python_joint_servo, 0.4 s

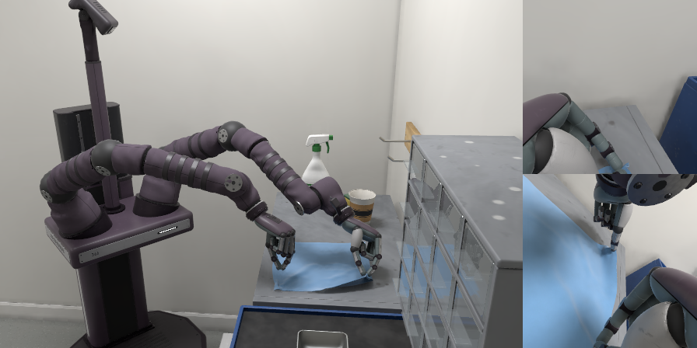R joints -19 63 19 55 117 -37 -159, 732 180 49, 21 -12 -97, 83 55 11, 0, tips 15 36 140, 15 46 141, 7 37 67, -9 35 58, -23 34 53. L joints 5 56 -7 59 -33 11 75, 896 340 45, 46 -45 -76, -68 -73 2, 0, tips 15 -34 141, 15 -49 142, 7 -38 66, -9 -36 58, -23 -36 52. Torso joints 505. Camera 1589 -551 726, -74 58 -34, 62 78 -2
right.servo_j([-0.332, 1.107, 0.335, 0.966, 2.047, -0.643, -2.775])
right.gripper.move(0.000)
right.move_thumb(0.015, 0.036, 0.140)
right.move_index(0.015, 0.046, 0.141)
right.move_middle(0.007, 0.037, 0.067)
right.move_ring(-0.009, 0.035, 0.058)
right.move_little(-0.023, 0.034, 0.053)
left.servo_j([0.087, 0.977, -0.128, 1.037, -0.569, 0.196, 1.301])
left.gripper.move(0.000)
left.move_thumb(0.015, -0.034, 0.141)
left.move_index(0.015, -0.049, 0.142)
left.move_middle(0.007, -0.038, 0.066)
left.move_ring(-0.009, -0.036, 0.058)
left.move_little(-0.023, -0.036, 0.052)
torso.move(0.505)

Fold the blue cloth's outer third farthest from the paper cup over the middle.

right.servo_j([-0.355, 1.095, 0.318, 0.983, 2.020, -0.642, -2.755])
right.move_thumb(0.016, 0.047, 0.136)
right.move_index(0.017, 0.036, 0.136)
right.move_middle(0.007, 0.036, 0.071)
right.move_ring(-0.009, 0.034, 0.062)
right.move_little(-0.022, 0.034, 0.056)
left.servo_j([0.088, 0.954, -0.139, 1.075, -0.552, 0.154, 1.306])
left.move_thumb(0.016, -0.045, 0.138)
left.move_index(0.017, -0.038, 0.138)
left.move_middle(0.007, -0.037, 0.068)
left.move_ring(-0.009, -0.035, 0.060)
left.move_little(-0.023, -0.035, 0.054)
